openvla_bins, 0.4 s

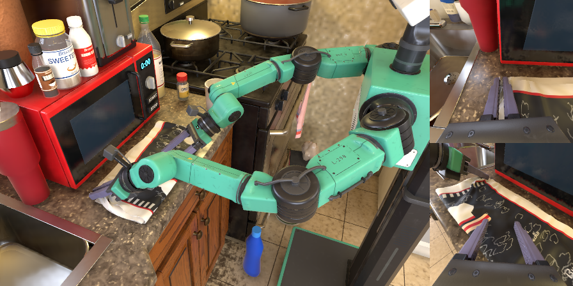R -137 43 916, -77 61 15, -33 -59 74, 59. L -306 129 805, -78 31 54, 26 -63 73, 7. Camera 622, 0 -78 -62

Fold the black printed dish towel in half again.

128 128 128 128 128 128 188 140 109 117 123 119 132 21
